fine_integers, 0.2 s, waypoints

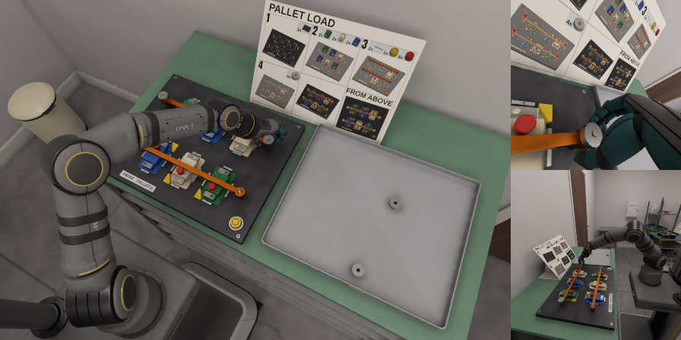R 576 -83 74, -1 0 -100, 73 -69 -1, 38, tips 12 14 104, 20 64 105, 6 65 105. Base. Camera 162 -325 869, 36 26 -90, 47 -88 -7
57634,-8310,7423,-28805,-12372,64,3801,1250,1400,10439,1958,6426,10520,573,6496,10534,0,0,0

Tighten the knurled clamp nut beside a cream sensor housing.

57514,-8355,7398,-25457,-18322,89,3797,1266,1394,10436,1948,6480,10517,575,6488,10538,1,14,3
